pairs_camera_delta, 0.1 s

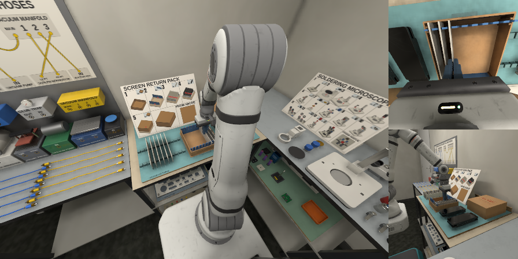R 61 12 741, 0 69 72, -92 28 -27, 2. Base. Head -23 46. Camera 612, 0 -69 -72

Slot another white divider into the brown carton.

position x=+0 y=+1 z=+2 rotation rx=+0.0 ry=+0.1 rz=-0.1 grip=+14
